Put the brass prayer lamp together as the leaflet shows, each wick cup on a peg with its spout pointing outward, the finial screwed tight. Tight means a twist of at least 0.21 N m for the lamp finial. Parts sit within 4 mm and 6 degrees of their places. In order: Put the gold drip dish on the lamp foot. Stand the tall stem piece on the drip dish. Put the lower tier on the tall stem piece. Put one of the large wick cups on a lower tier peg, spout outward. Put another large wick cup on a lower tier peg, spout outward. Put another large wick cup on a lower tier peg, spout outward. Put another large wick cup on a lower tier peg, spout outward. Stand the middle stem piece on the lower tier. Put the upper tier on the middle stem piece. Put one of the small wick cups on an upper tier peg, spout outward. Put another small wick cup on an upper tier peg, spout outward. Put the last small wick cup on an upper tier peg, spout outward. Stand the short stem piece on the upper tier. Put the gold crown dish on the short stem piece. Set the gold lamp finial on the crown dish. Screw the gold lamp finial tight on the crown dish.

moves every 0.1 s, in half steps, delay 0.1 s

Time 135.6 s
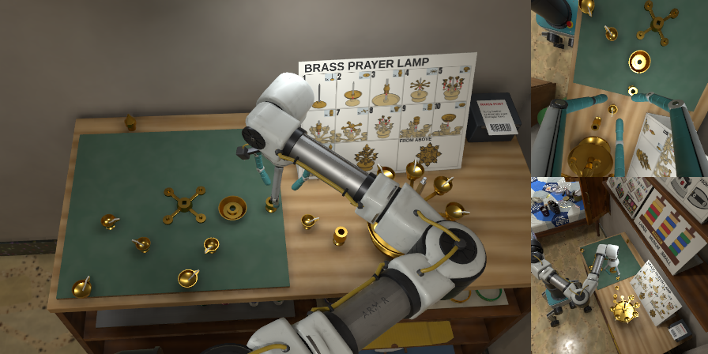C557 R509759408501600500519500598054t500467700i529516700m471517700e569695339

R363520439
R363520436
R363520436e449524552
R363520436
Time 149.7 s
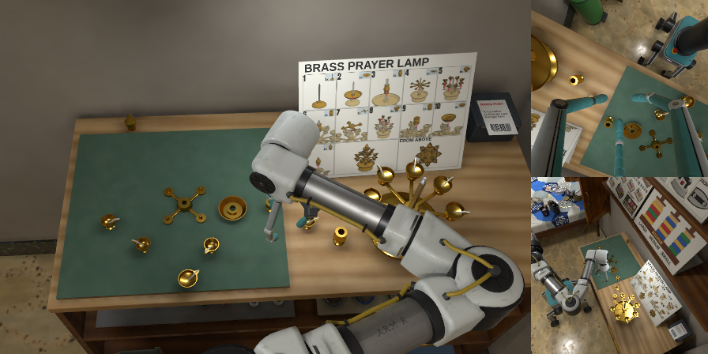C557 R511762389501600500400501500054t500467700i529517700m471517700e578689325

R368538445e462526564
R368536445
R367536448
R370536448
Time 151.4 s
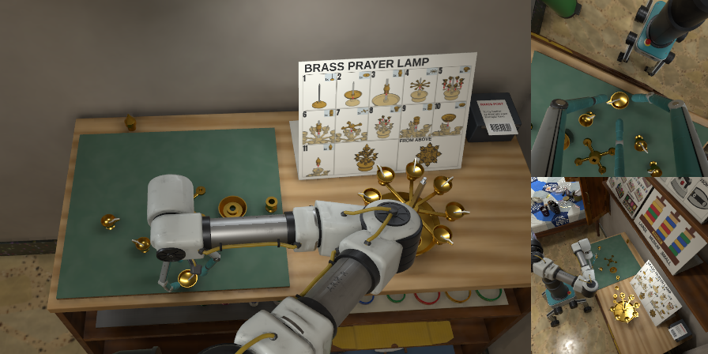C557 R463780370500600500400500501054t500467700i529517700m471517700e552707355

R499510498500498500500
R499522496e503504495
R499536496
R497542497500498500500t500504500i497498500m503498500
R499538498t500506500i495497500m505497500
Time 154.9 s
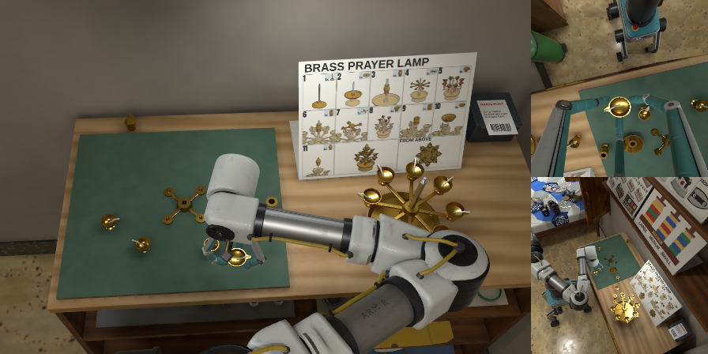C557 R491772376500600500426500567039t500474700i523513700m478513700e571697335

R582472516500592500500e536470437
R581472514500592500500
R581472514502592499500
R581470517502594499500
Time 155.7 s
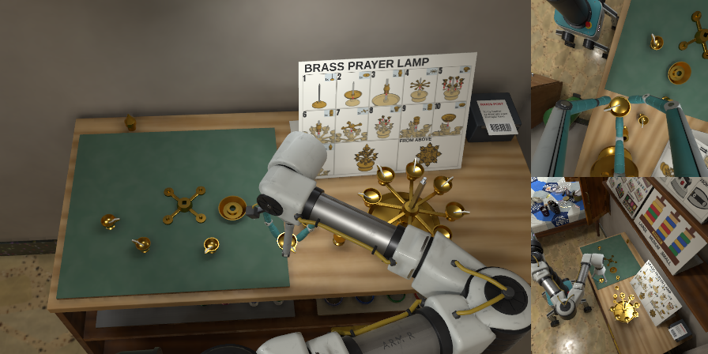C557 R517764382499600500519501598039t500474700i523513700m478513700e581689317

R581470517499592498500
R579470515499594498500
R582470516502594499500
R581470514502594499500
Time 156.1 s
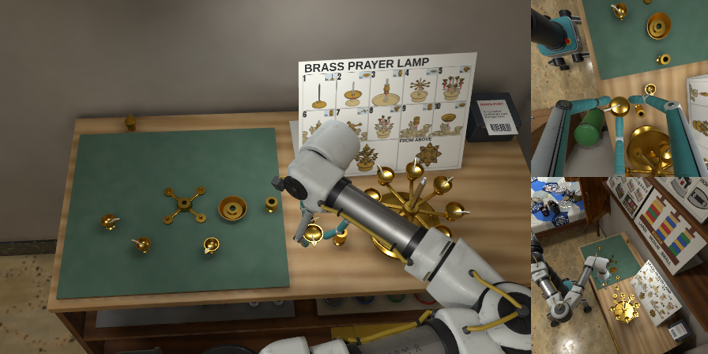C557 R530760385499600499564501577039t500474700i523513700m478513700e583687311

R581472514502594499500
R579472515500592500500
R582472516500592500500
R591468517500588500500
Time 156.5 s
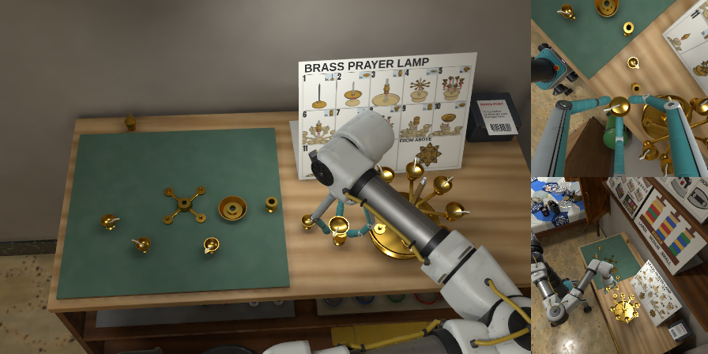C557 R543756387499600500594501535039t500474700i523513700m478513700e585685306

R599466520502582499500
R595470518500560497500
R582480516499536498500
R560492510
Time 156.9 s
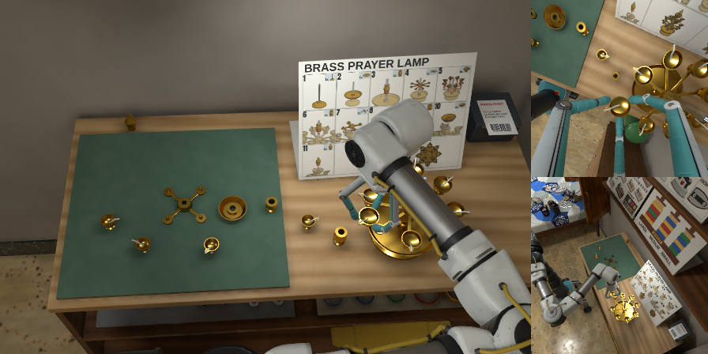C557 R558751391499600500600501494039t500474700i523513700m478513700e585684303

R541500506502506499500
R523506502502502499500
R508508501
hold
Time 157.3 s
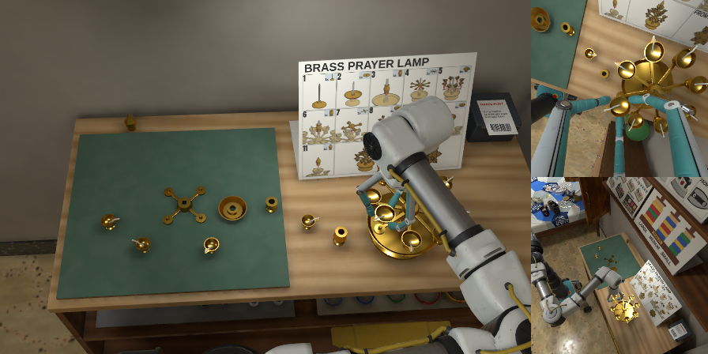C557 R565752392499600500599501490039t500474700i523513700m478513700e585684302

hold
R497498497
hold
hold
hold
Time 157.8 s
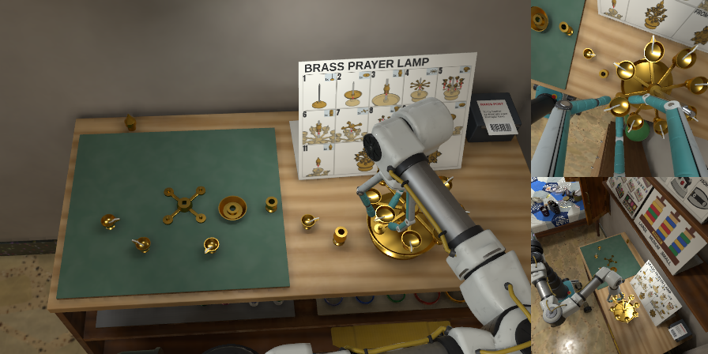C557 R565753392499600500599501490039t500474700i523513700m478513700e585684302

hold
hold
hold
R497494497
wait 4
R499510498
R499522498
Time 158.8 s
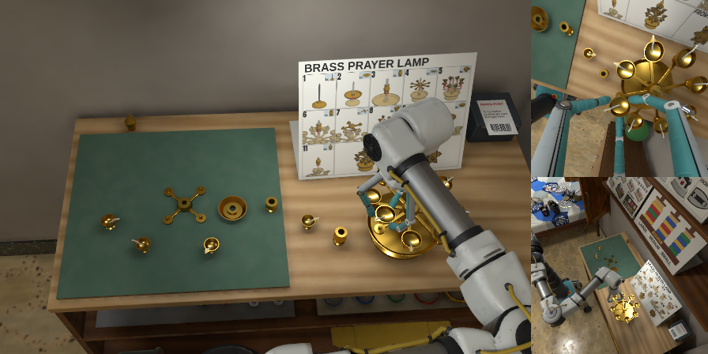C557 R565752392499600500599501490039t500474700i523513700m478513700e585684302

R497534497
R497538497500498500500
R497534497
R497528497
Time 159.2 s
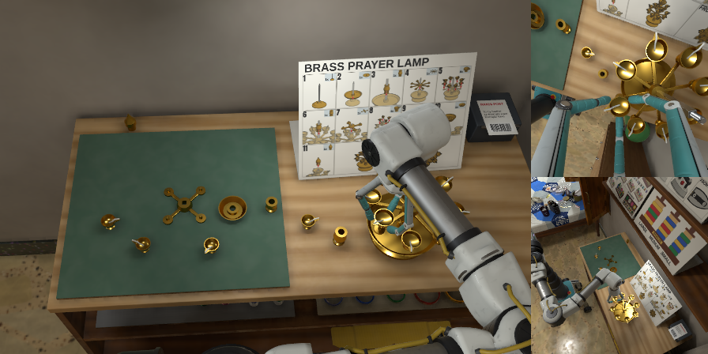C557 R565757392499600500599501490039t500474700i523513700m478513700e585684302

R497520497
R497516497
hold
R499502498502498499500
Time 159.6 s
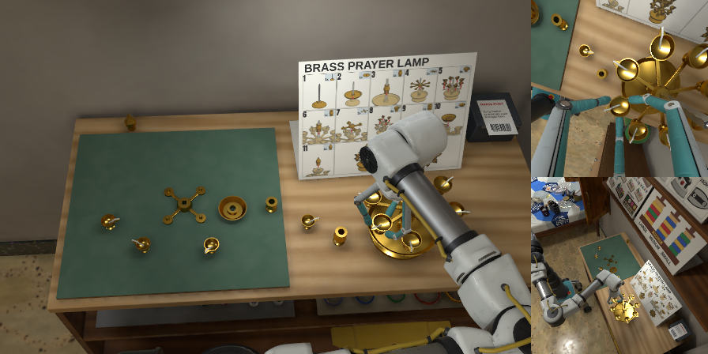C557 R565761392499600500600501491039t500474700i523513700m478513700e585685302

hold
R499498496
hold
hold
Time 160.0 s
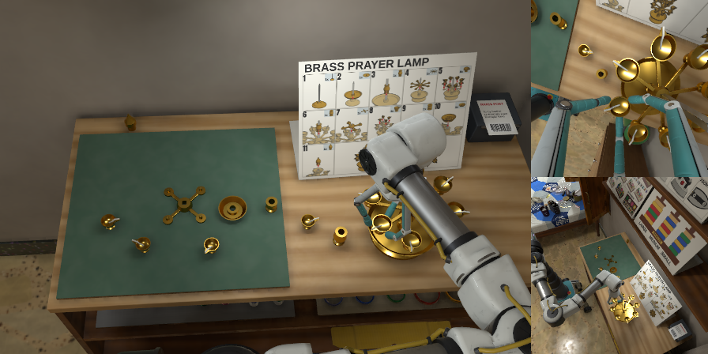C557 R566762392500600500600500491039t500474700i523513700m478513700e585685302

hold
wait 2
R499496498t500495500i504502500m496502500
R499494498t500493500i507504500m494504500
hold
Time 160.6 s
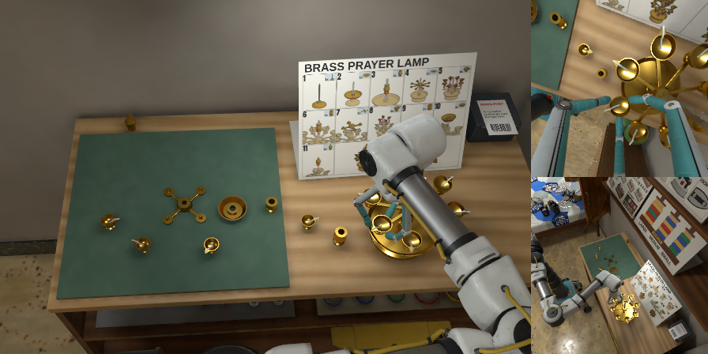C557 R566762392500600500600500491040t500473700i523513700m477513700e585685301

Ri503502500
R496496498
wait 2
Ri499499500
R497494497
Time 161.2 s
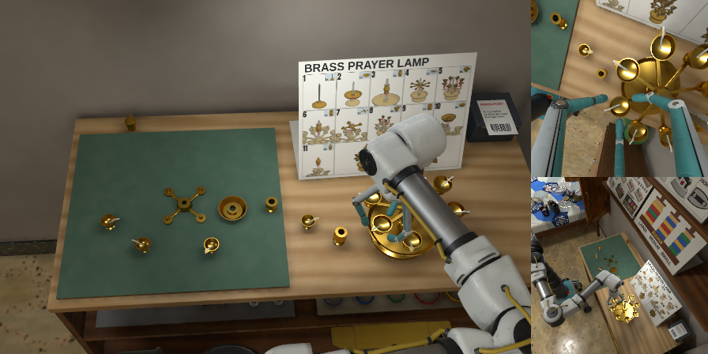C557 R566762392500600500600500491053t500468700i529517700m472517700e585685301

R497480497
R495464497499498498500
R479448486499494496500
R458442477501486492500t500504500i497498500m503498500
R436444469502476483500t500505499i495497499m506496499
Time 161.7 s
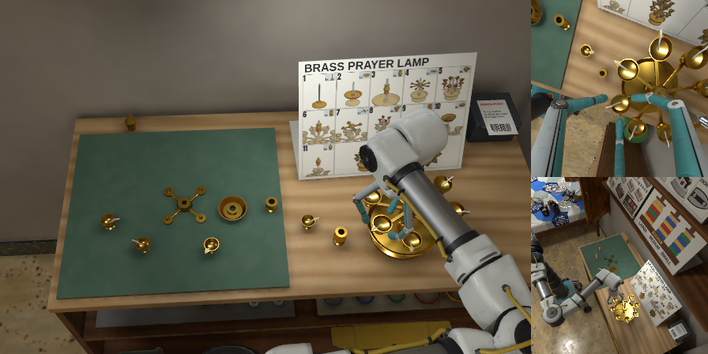C557 R565758391500600500600500492052t500468700i528516700m472517700e585684301

R424450469501466476500t500515496i482490495m518489495
R421454492500460472500t500503499i497498499m503498499
R427458518499458470500t500498501i503502501m497502501e486510571
R442472542497460471500e480510583
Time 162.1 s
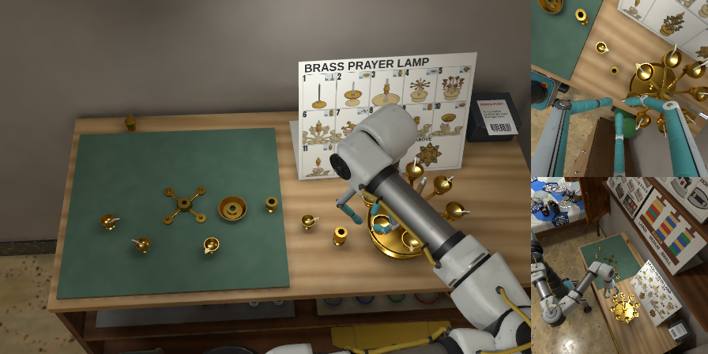C557 R555750388511599502599489508025t500479697i516509697m485509697e585684303

R456496554497466474500i503502501
R469540551496474480500
R480582542
R489616527498492494500
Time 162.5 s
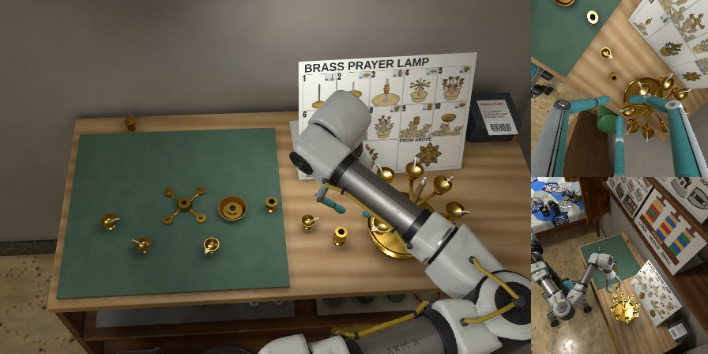C557 R549748395525597504593475527041t500473699i524514699m477514700e581686316

R493630516
R495620507
R496600501
R499570498
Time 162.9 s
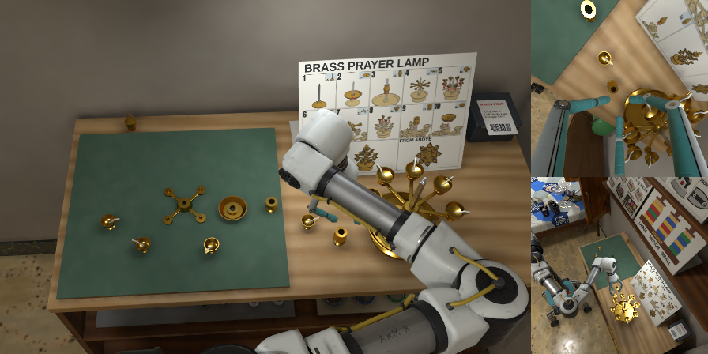C557 R547767399527596503591473531041t500473699i524514699m477514700e579692321

R499548496
R499530498
R497518497
hold
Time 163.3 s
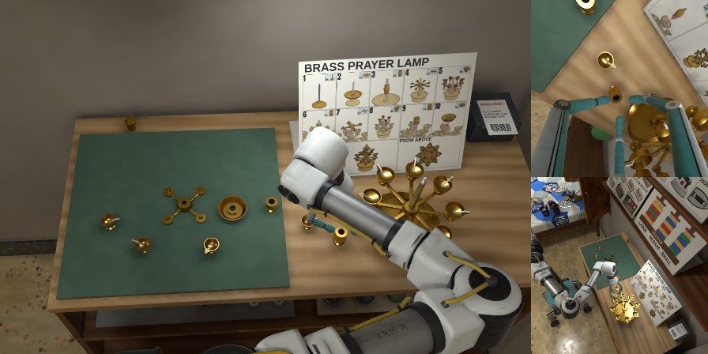C557 R548777399527596504591473531041t500473699i524514699m477514700e579694321

hold
hold
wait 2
R499510498
R499522498
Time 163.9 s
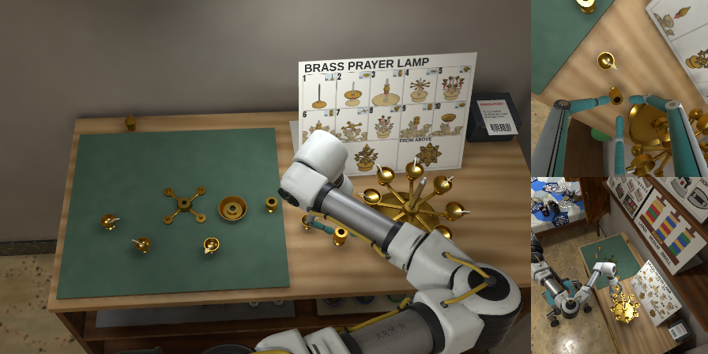C557 R547779399527596504591473531041t500473699i524514699m477514700e579695321

R499536498
R497542500t500503500i498499500m502498500
R496536498t500508500i493496500m507496500
R497526497t500501500i499499500m502499500
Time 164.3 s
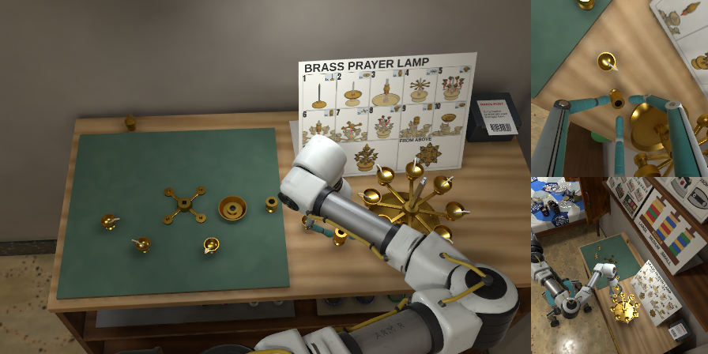C557 R547783399527596504591473531040t500474699i523513699m477513700e578696322

R497514497t500506498i493496498m508496498
Rt500502500i499499500m502499500
Rt500504500i497498500m504498500
Rt500502501i498499501m498501501
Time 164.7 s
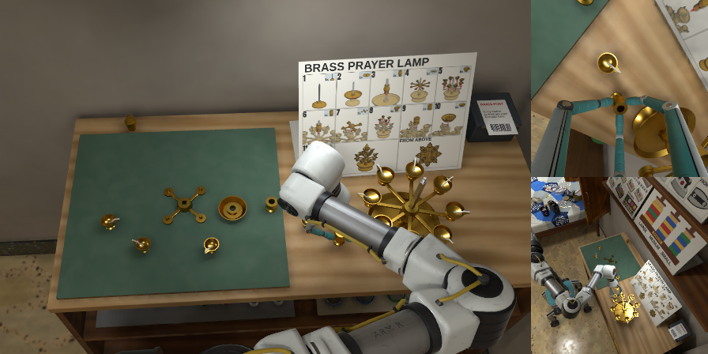C557 R547787399527596504591473531026t500481699i517510699m484510699e578697322

Rt500503500
Rt500503499i496498499m506497498
Rt500507497i491495496m512493496
Rt500505498i492496497m510494497
R499492498t500507498i491495497m510494497
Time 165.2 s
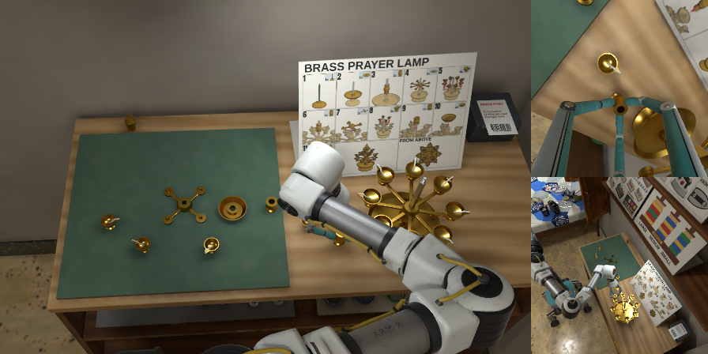C557 R547787399527596504591473531022t500483699i515508699m484509699e578697322

R499484498t500508498i489494497m512493496
R499470498t500509497i488494496m514492495
R499460498
R497456497
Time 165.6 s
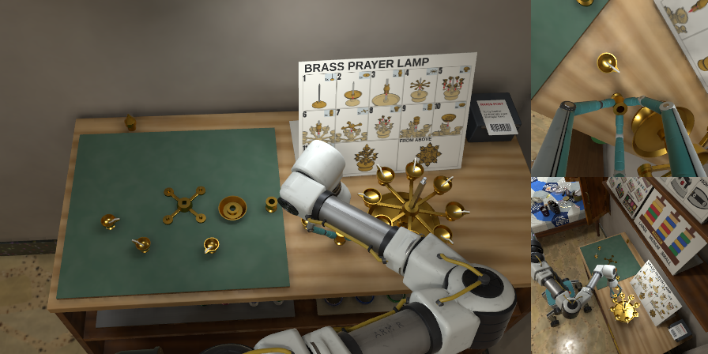C557 R547786399527596504591473531021t500484698i515507699m485509699e578697322

R497460497t500509497i486494495m515491494
R497470497t500511497i484493494m517490494
Rt500512496i482491493m519489492
Rt500513496m520488492
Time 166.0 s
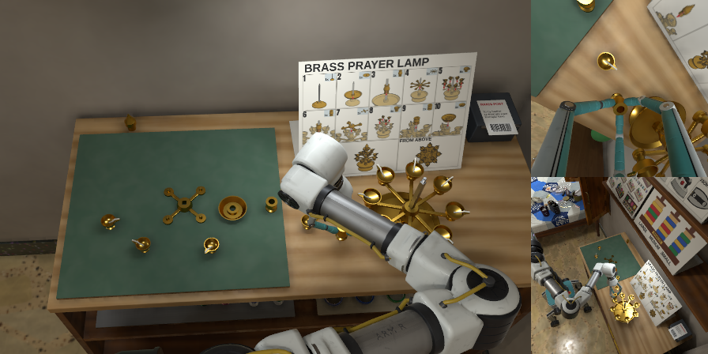C557 R547780399527596504591473531021t500484698i515508698m485509699e579695321

hold
hold
R499482498
R499462498e505484493
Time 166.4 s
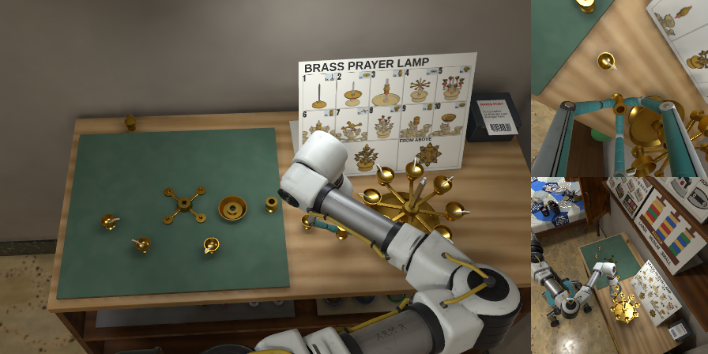C557 R547779399527596504591473531020t500484698i514507698m485509699e579695321

R500428500e507474492
R502398499
R507374499
R513360500i481492493
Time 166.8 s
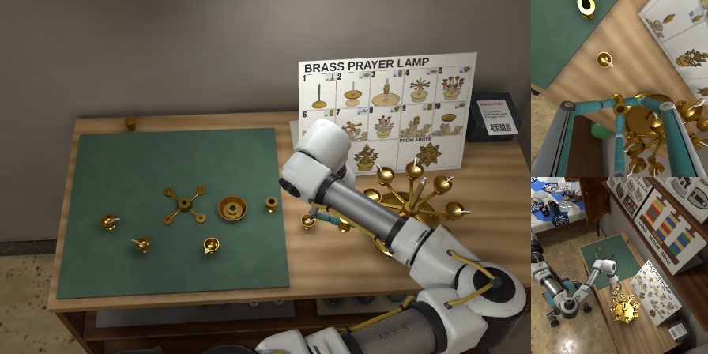C557 R548769400527596504591473531020t500484698i514507698m485509699e579692321

R521358501
R530358502
R544362503500500500500
R559370506
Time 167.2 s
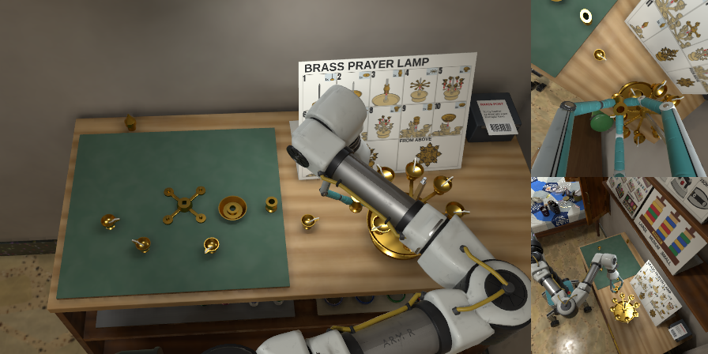C557 R551747400527596505591473531020t500484698i514507698m485509699e580688319

R580386510
R598404513500500500500
R609424514498500501500
R611440516
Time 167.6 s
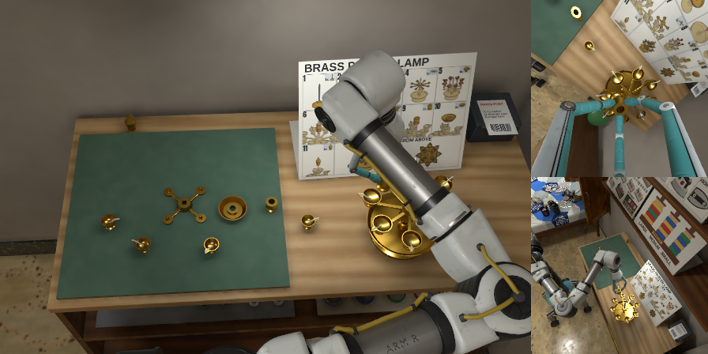C557 R564730402526596505591474531020t500484698i514507698m485509699e581684318

R598456513500500500500
R578470511
R553486506
R534496503502500499500
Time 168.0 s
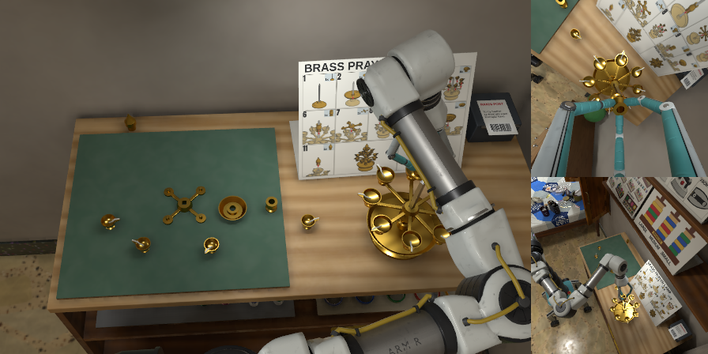C557 R580723405525597504592475531020t500484698i514507698m485509699e581683317

R517504502
R507504499
R500504497
hold
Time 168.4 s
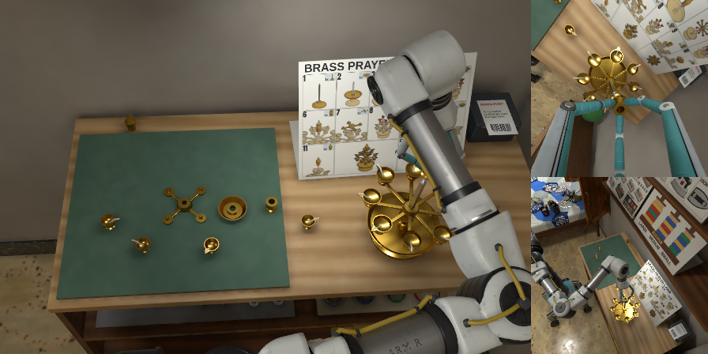C557 R583724406525597505592474531020t500484698i514507698m485509699e582683316

hold
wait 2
R497502497
R497510497500500503500
R497516497
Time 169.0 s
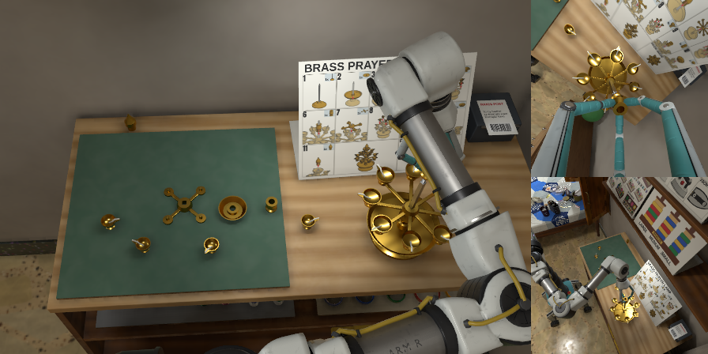C557 R583725405526597505592474531020t500484698i514507698m485509699e582683316

R497520497
R497522497e504500492
R497522497e504496492
R496522498
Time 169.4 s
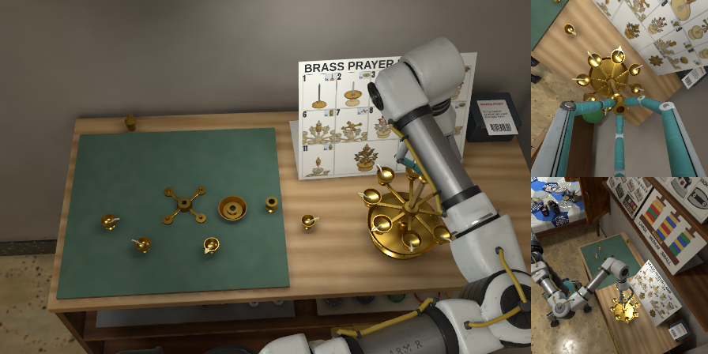C557 R583728405524597504592476531020t500484698i514507698m485509699e582683315

R496524498t500511497m521489492
R497534497
R497548497i481493492
R497564497
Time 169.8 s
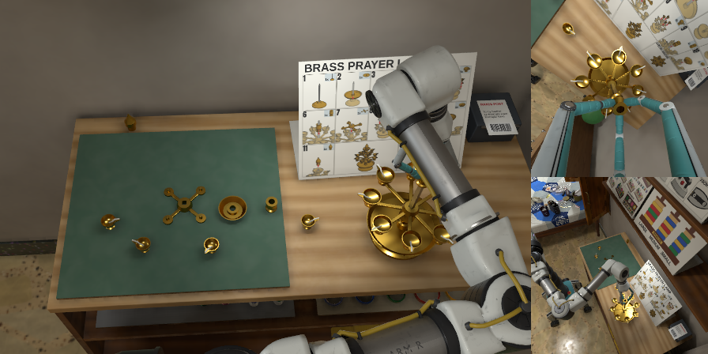C557 R583733405524597504592476531020t500484698i514507698m485509699e582683314

R497574497
R497580497
R497578497
R497568497
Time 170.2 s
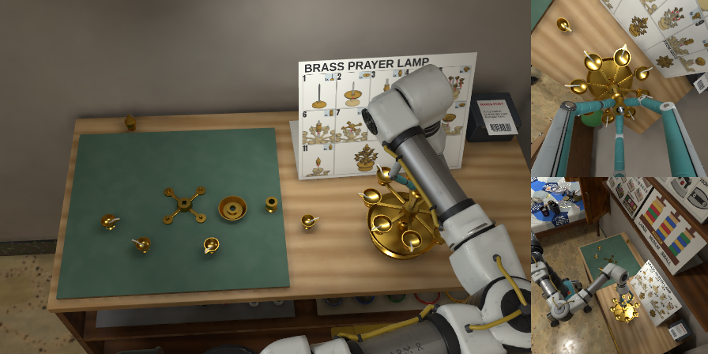C557 R583744405524597504592476531020t500484698i514508698m485509699e583685312

R497554497
R497538497
R497522497
R497510497
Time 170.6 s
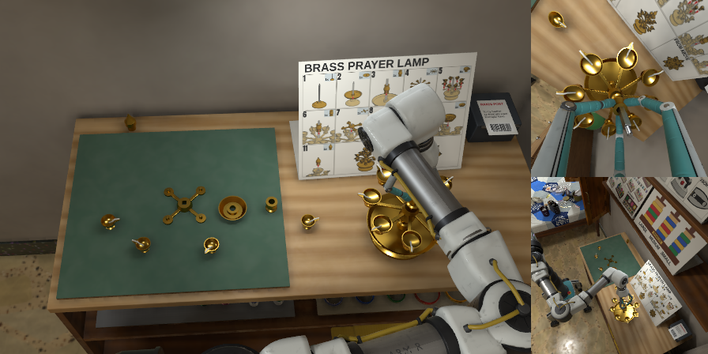C557 R583754405524597504592476531020t500485698i514508698m485509699e583686311

hold
hold
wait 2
Rt500506498i490496497m511494496
Rt500499500i500500501m500500501
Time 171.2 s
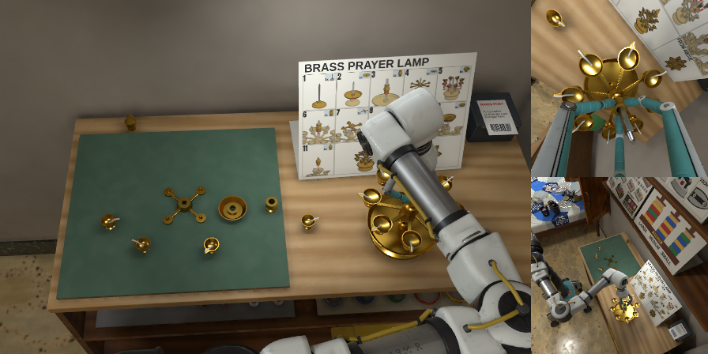C557 R583756405524597504592476531020t500485698i514508698m485509699e583687311

Ri501500500m499500500
Rt500498500i501501500m499501500
Rt500498500i501501499m499501499
Rt500497500i502501499m498501499
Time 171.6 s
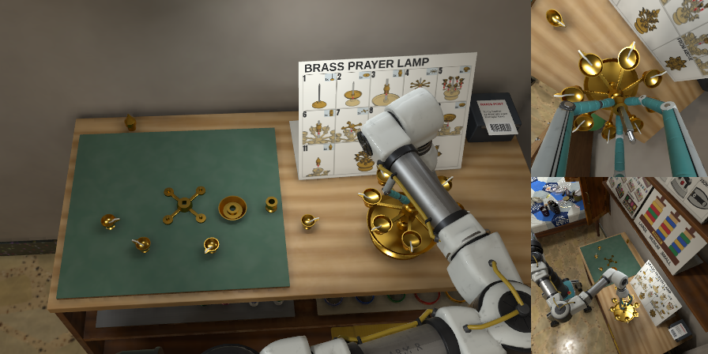C557 R583756405524597504592476531025t500482698i516509699m483510700e583687311

Rt500494501i506504500m495502500
Rt500494501
Rt500495500i504503501
Rt500497500
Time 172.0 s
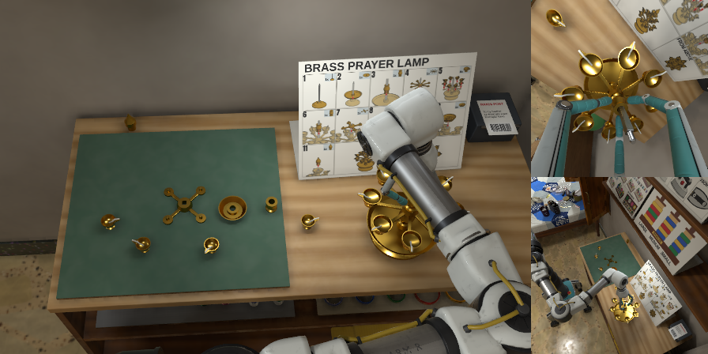C557 R583756405524597504592476531036t500476699i522512698m478512699e583687311

R497488497m499501500
R497472497
R496442498
R493408498
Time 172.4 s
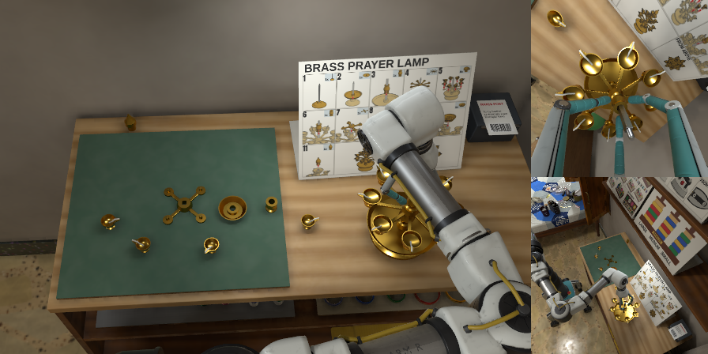C557 R583754405524597504592476531039t500474699i522513699m477513699e583686311

R488382494
R478364492
R463370486
R445388483500498500500
